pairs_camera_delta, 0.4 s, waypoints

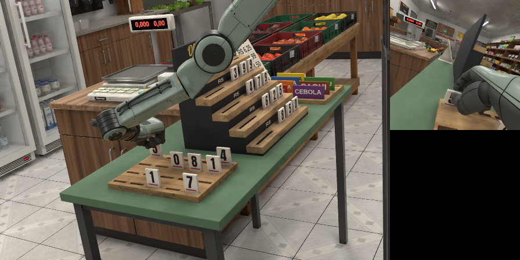R -143 56 1611, 11 68 73, 61 -63 49, 0, tips 25 69 139, 27 105 150, 7 41 110, -13 46 71. Base. Camera 1391, -13 -94 -32

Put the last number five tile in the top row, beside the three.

position x=+2 y=+3 z=+4 rotation rx=-0.1 ry=+0.0 rz=+0.0 thumb thumb_x=-2 thumb_y=+1 thumb_z=+0 index index_x=+0 index_y=+0 index_z=+0 middle middle_x=+0 middle_y=+0 middle_z=+0 ring ring_x=+0 ring_y=+0 ring_z=+1 | base forward=+0 left=+0 turn_left=+0.0
